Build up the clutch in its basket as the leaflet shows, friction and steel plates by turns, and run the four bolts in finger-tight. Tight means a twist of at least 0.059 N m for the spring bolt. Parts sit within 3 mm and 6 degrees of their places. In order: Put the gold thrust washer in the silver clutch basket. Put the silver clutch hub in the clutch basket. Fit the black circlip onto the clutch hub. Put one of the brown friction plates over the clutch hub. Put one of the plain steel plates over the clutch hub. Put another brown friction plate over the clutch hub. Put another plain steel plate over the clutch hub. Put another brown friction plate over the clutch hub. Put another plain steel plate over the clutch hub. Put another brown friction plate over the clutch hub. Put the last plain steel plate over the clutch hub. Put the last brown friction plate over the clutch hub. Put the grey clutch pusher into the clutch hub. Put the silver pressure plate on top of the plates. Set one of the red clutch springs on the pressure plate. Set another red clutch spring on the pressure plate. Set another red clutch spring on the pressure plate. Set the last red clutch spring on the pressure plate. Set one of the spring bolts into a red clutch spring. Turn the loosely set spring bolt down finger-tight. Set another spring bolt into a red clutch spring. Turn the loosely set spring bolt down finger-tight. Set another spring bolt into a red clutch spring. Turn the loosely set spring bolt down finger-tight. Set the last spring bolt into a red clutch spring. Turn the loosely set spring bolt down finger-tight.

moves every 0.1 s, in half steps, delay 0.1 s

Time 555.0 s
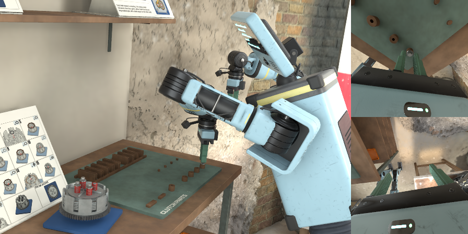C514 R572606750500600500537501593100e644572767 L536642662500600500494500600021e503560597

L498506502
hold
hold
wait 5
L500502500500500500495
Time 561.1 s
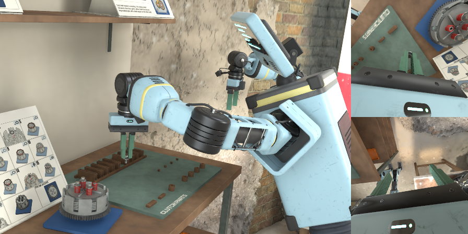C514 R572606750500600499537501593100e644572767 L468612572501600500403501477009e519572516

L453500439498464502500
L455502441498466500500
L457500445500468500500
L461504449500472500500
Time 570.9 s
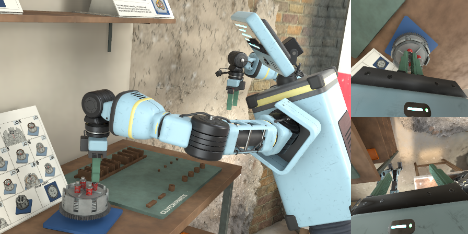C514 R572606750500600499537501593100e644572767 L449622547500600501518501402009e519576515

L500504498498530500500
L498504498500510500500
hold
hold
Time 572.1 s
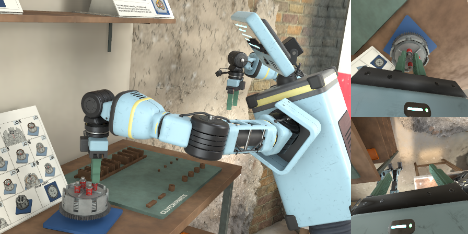C514 R572606750500600500537501593100e644572767 L449622547500600500534500406019e519576515

L500500500500392500500
L500500500500394500500
L500502500500392500500
L500500500500392500500
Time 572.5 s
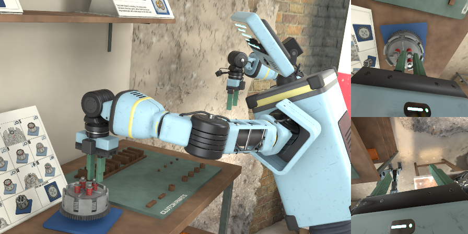C514 R572606750500600500537501593100e644572767 L449622547500600500591500459019e519576515

L500500500500392500500e500494502
L500500500500392500500
L500498500500392500500
L500500500500392500500
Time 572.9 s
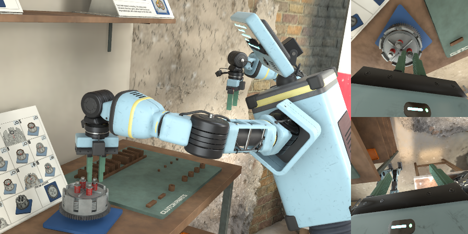C514 R572606750500600500537500593100e644573767 L449622547500600500593500537019e519575515

L500502500500392500500
L500502500500392500500e500496500
L500500500500394500500
L500500502500394500500
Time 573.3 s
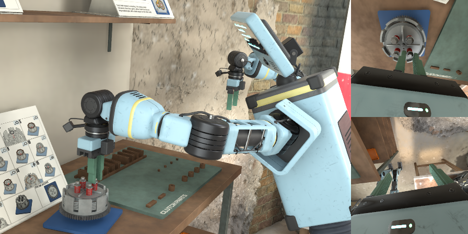C514 R572606750500600500537501593100e644572767 L449622547500600500537500593019e519575515

L500502500500392500500
L500498500500392500500
L500500500500394500500e502492502
L500500500500392500500
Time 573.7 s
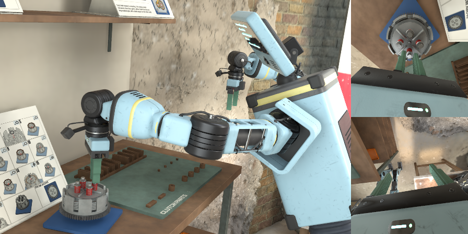C514 R572606750500600499537501593100e644572767 L449622547500600500459500591019e519576515

L500498500500392500500
L500500500500394500500
L500500500500392500500
L500500500500396500500
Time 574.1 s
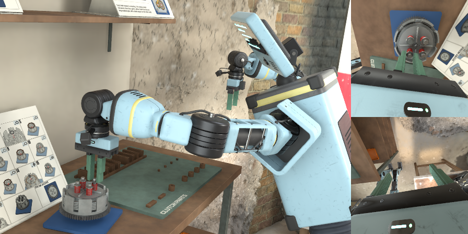C514 R572606750500600500537501593100e644572767 L449622547500600500406500534019e520575515

L500500498500414498500
L500500500500438498500e500492502
Re498502500 L500500500500468500500
hold
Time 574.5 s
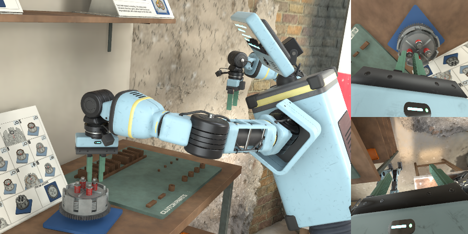C514 R572606750500600500537501593100e644572767 L449622547500600500403500475019e519575516

L502502498500498500500
Le500490500
hold
hold
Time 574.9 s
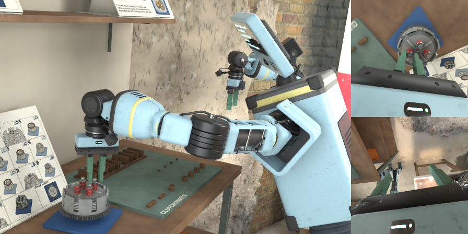C514 R572606750500600500537500593100e644572767 L450622547500600500406500466019e520575515

hold
hold
hold
L498498502
hold
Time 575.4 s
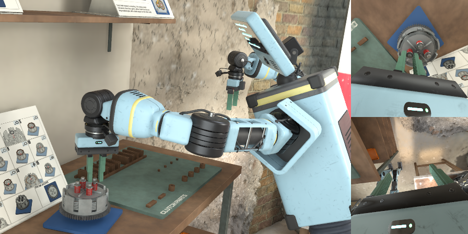C514 R572606750500600499537501593100e644572767 L449622547500600500406500466019e520574515

L500500500
hold
hold
L500500500500500500481
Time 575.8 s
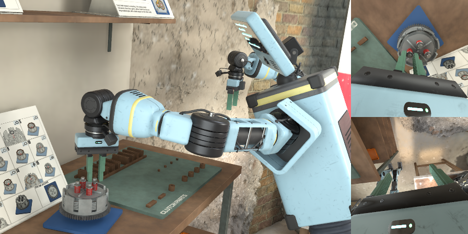C514 R572606750500600500537501593100e644572767 L449622547500600500406500466019e520574515

hold
hold
hold
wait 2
L500502500500512500500
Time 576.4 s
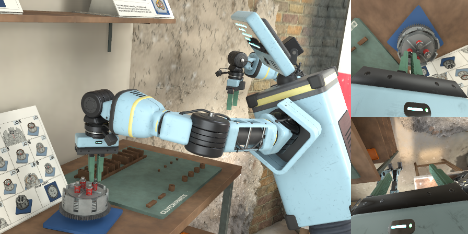C514 R572606750500600500537501593100e644572767 L449622547500600500406500466009e520574515

L500502500500534500500
L500502500500560500500
L500502500500586500500
L500502500500602500500
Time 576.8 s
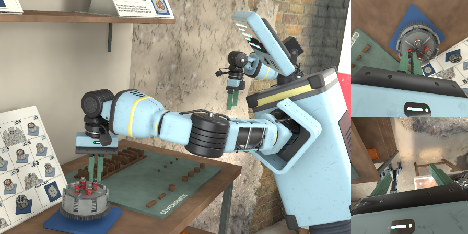C514 R572606750500600500537501593100e644572767 L449622547500600500400500491009e519575515

L500502500500606500500
L500502500500608500500e500496502
L500502500500608500500
L502502500500608500500
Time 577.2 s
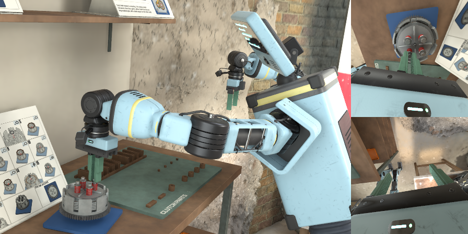C514 R572606750500600500537501593100e644572767 L449622547500600500423500563009e519575516

L502502500500608500500
L502500500500608500500
L502500500500608500500
L502500500500606500500e500496500
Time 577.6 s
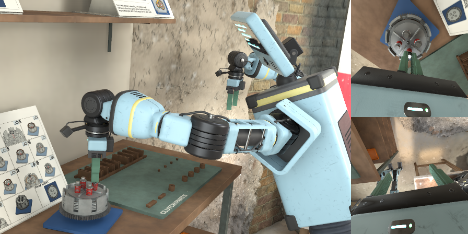C514 R572606750500600500537501593100e644572767 L449622547499600500493500600009e519576515

Re498502500 L502500500500606498500
L500500500500608498500e500496502
L502500498500608500500
L500500498500608500500
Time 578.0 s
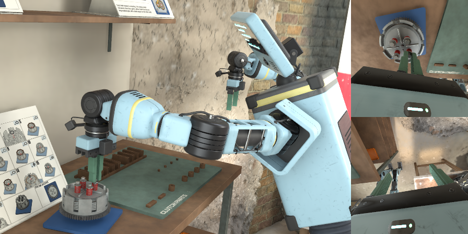C514 R572606750500600499537501593100e644572767 L449622547500600500567500575009e519575516

L500500498500606500500
L500502498500608500500
L500502498500608500500
L500502498500608500500e502494502
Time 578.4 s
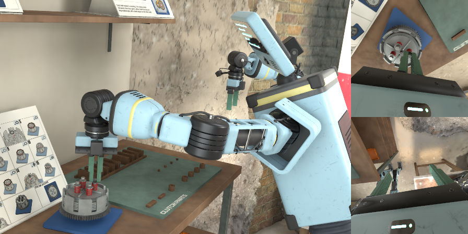C514 R572606750500600499537501593100e644572767 L449622547500600501600500504009e519576515

L500500498500606500500
L500500498500606500500
L500500500500606500500
L500500500498608500500
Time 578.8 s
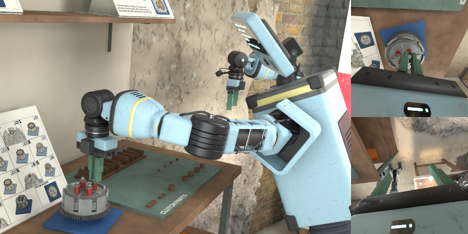C514 R572606750500600500537501593100e644572767 L449622547500600501572500431009e519576515

L500500500500608500500
L500500500500596500500e502496500
L500500500500574500500
L498500500500548500500
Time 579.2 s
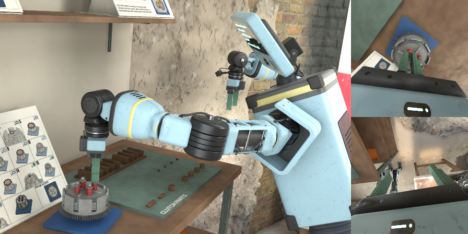C514 R572606750500600500537501593100e644572767 L449622547500600500503500400009e519576515

L498500500500522500500
hold
hold
L500500500500498500514
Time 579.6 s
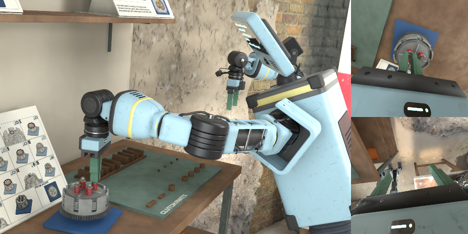C514 R572606750500600499537501593100e644572767 L449622547501600500481500402009e519576516

L500500500500500500510
hold
hold
L500500500500496500500
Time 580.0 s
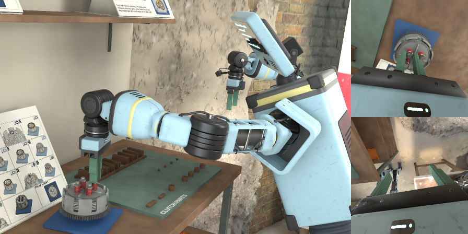C514 R572606750500600500537501593100e644572767 L449622547501600500481500402019e519576516

L500500500500476500500
L500500500500454500500
L500500500500426500500
L500500500500404500500
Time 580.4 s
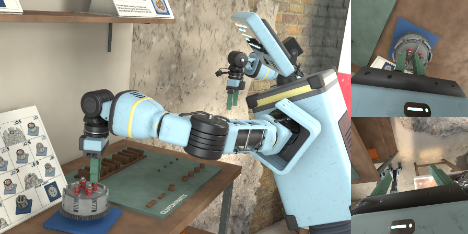C514 R572606750500600500537501593100e644572767 L449622547501600500499500400019e519576516

L500500500500394500500e500494502
L500500500500392500500
L500498502500394500500
L500500500500392500500
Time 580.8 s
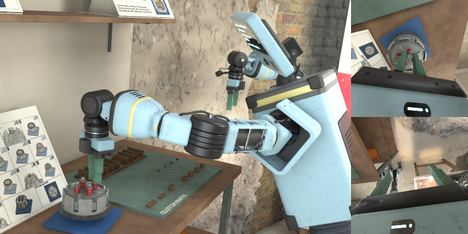C514 R572606750500600500537500593100e644572767 L449622547500600501568500426019e519575516

L500500500500392500500
L500500500500392500500
L500500500500392500500e502494500
L500502500500392500500
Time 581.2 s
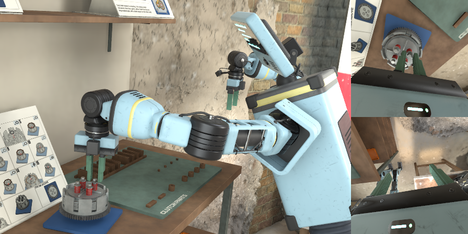C514 R572606750500600500537501593100e644572767 L449622547500600501599500488019e519576516

L500500500500394500500
L500502500500392500500
L500500500500392500500
L500500500500392500500e500494502
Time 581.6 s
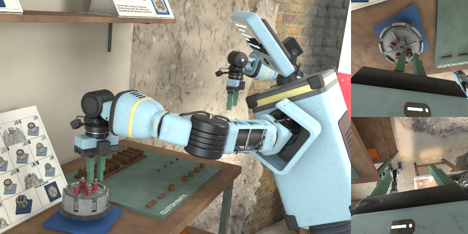C514 R572606750500600499537501593100e644572767 L449622547500600501571500571019e519576515

L500500500500392500500
L500498500500392500500
L500500500500394500500
L500500498500392500500
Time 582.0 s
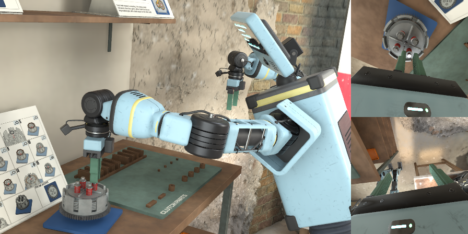C514 R572606750500600500537501593100e644572767 L449622547499600500498500600019e519575515

L500500500500392500500e500494502
L500500500500392498500
L500498500500392500500
L500500500500392500500
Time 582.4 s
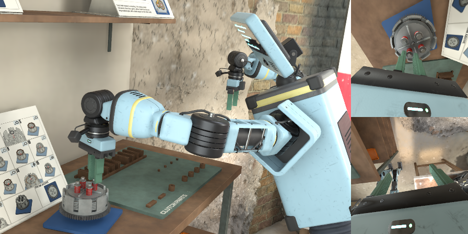C514 R572606750500600500537500593100e644573767 L449622547500600500426500568019e519575516

L500502500500394500500
L500500500500396500500
L500500500500414500500e498494502
L500500500500438498500
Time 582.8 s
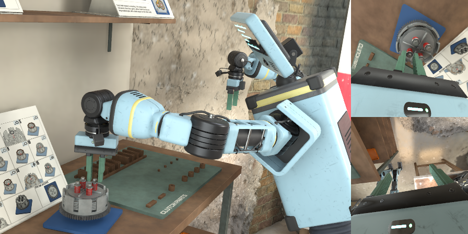C514 R572606750500600500537500593100e644573767 L449622547500600500400500495019e519575515

L500500500500468500500
L500502500500490500500
hold
hold
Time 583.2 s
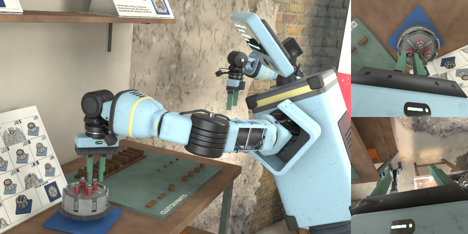C514 R572606750500600499537501593100e644572767 L449622547500600500406500466019e519575516

hold
L500500500500500500481
hold
hold
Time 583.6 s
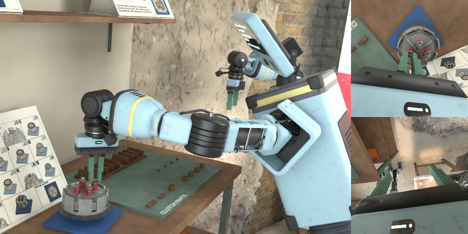C514 R572606750500600500537501593100e644572767 L449622547500600500406500467011e519575516

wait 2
L500502500
L500502500500512500500
L500502498500534500500
L500502498500560500500
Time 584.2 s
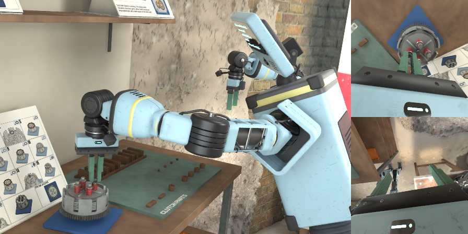C514 R572606750500600500537501593100e644572767 L449622547500600500404500473009e519575516

L500502500500586500500
L500502500500602500500
L500502500500606500500e500496500
Re498502500 L500502500500608500500
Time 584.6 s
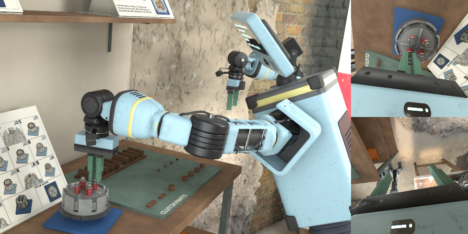C514 R572606750500600500537501593100e644572767 L449622547500600500404500528009e519575516

L500502500500608500500e500498500
L500502500500608500500
L498500500500608500500
L500502500500608500500
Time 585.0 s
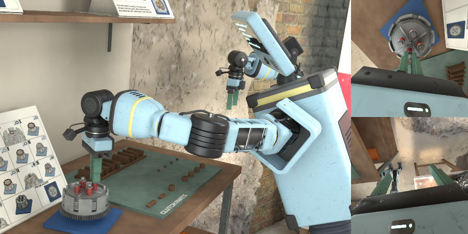C514 R572606750500600500537501593100e644572767 L449622547500600500463500593009e519575516

L500502500500608500500
L500502500500608500500e502498500
L500502500500606500500
L500502500500606500500
